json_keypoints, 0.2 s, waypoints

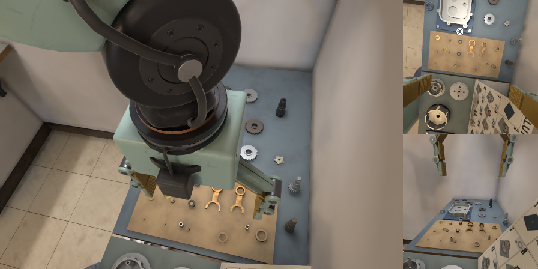R 348 -436 289, -2 0 -100, 0 -100 0, 175. Camera 213 -510 733, 50 20 -84, 23 -97 -10
{"arm": {"points": [351.0, -436.4, 408.8, 348.4, -338.7, 288.9, 347.6, -533.9, 288.8]}}

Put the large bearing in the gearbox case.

{"arm": {"points": [369.5, -431.4, 367.9, 369.8, -343.9, 247.6, 369.2, -519.8, 248.2]}}
